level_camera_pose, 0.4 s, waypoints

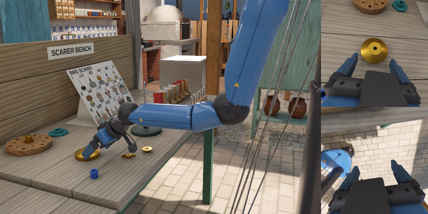R 418 338 1642, 0 100 0, 34 0 94, 94. L -236 428 961, -60 71 37, 53 0 85, 94. Base. Camera 464, 0 27 96, 100 2 0
R604585660500600500534500594094 L441607490440571537553500585094 B500500500

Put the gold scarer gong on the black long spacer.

L434611494440571537552500585094
